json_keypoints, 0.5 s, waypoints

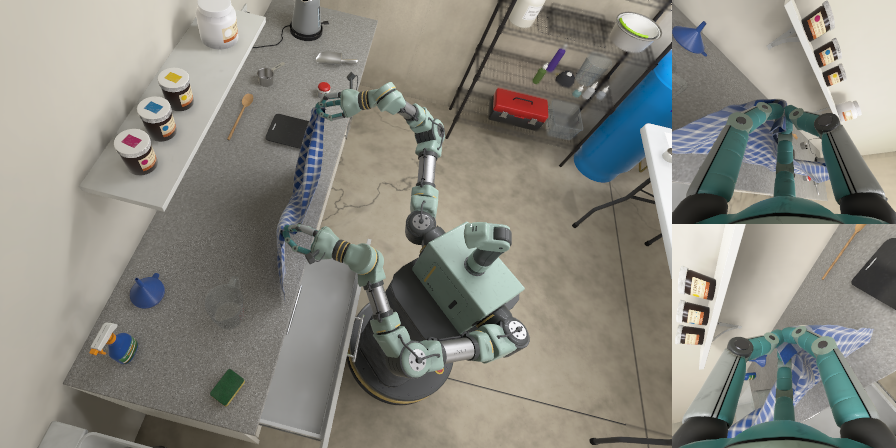R 160 -716 1323, 64 -61 -46, -33 31 -89, 0, tips 0 -6 146, 7 0 147, -8 6 146. L 484 -343 1322, 51 -84 -18, 9 -16 98, 0, tips 0 7 147, 9 -5 147, -6 -2 147. Camera 765 154 2348, -34 -38 -86, -84 53 10
{"right": {"points": [82.3, -642.1, 1377.7, 163.0, -718.8, 1331.7, 156.3, -712.6, 1314.0], "thumb": [0.0, -6.3, 146.4], "index": [6.9, 0.2, 146.6], "middle": [-8.1, 5.6, 146.3]}, "left": {"points": [422.7, -242.0, 1344.1, 485.0, -344.3, 1331.8, 483.1, -341.1, 1312.2], "thumb": [0.0, 6.7, 147.0], "index": [8.8, -4.7, 147.4], "middle": [-6.2, -1.6, 147.2]}}

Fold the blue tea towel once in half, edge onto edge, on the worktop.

{"right": {"points": [70.7, -642.7, 1436.4, 158.7, -727.1, 1416.1, 141.7, -711.2, 1361.9], "thumb": [0.0, 21.6, 125.7], "index": [-28.0, -16.1, 113.6], "middle": [24.7, -14.6, 116.1]}, "left": {"points": [410.2, -235.9, 1403.5, 474.1, -341.0, 1419.4, 470.2, -334.0, 1357.2], "thumb": [0.0, -22.8, 125.6], "index": [-28.0, 16.4, 114.1], "middle": [28.8, 16.5, 114.4]}}
